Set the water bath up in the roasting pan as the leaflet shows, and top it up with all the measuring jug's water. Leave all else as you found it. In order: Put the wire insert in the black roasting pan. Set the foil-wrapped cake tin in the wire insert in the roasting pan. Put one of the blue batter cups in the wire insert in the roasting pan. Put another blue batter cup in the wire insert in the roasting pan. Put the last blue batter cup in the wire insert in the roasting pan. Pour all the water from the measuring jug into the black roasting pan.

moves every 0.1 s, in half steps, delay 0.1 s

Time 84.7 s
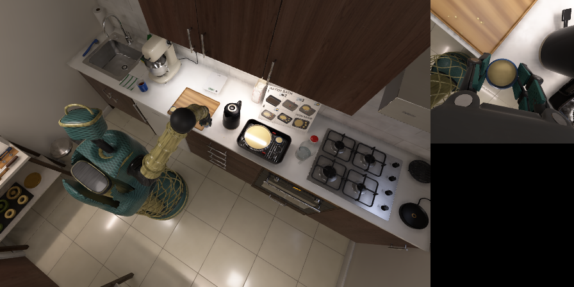C566 R474848442501598518600500490055e461696358

R596496442500510500500
R595496444501510498500
R595494446499510497500
R596494446499510497500
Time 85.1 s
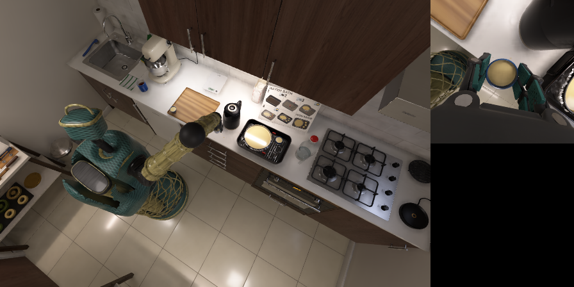C566 R495848429502598518599501483055e469700343

R598496449498510499500e533526441
R601496450498510499500e534530444
R602498454499510497500e531528453
R603498459499510497500
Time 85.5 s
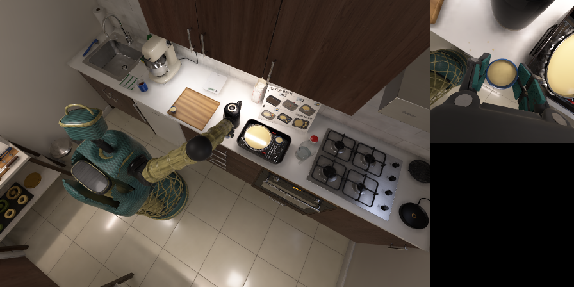C566 R516847417503598517597501476055e477707330

R601496465501510498500
R601496469501510498500
R605498472499510497500
R608500475499510497500
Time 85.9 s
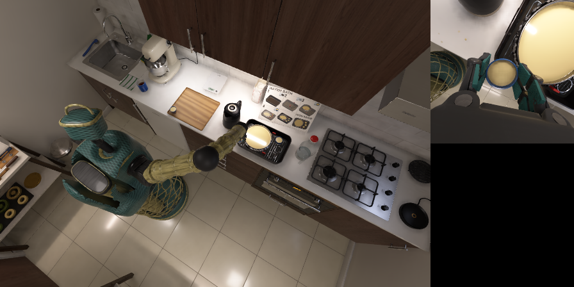C566 R538847410505598517595501469055e484714324

R607500477501510498500e536546487
R606498481501510498500e537548491
R607500484501510498500
R608500488501510498500
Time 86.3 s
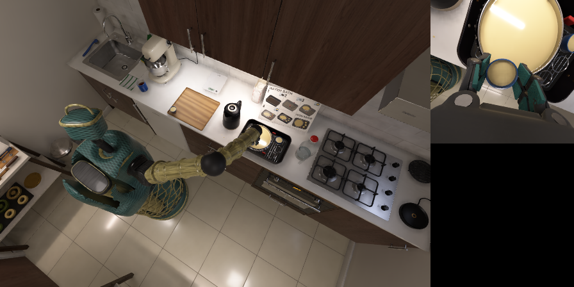C566 R562848404506598516593501462055e492725322

R608500488499508497500
R608500488499508497500
R608500488501510498500
R607502490501510498500
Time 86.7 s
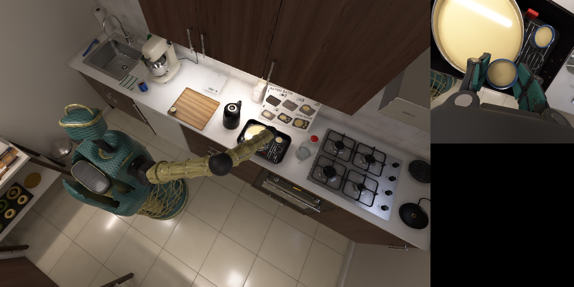C566 R583848401507599515590501457055e498734326

R598506491501508496500e532562530
R584512495501508496500e532564530
R558524497
R534536501501504498500
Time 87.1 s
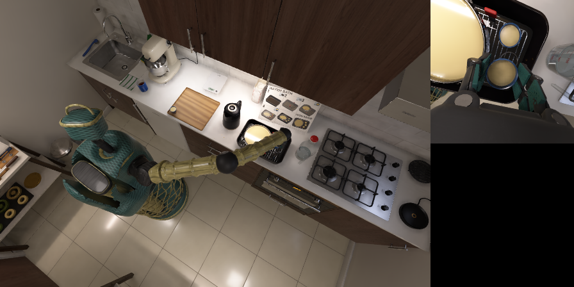C566 R607851398508599515587501451055e506751334

R512546502
R499548504
R492544504
R491534508
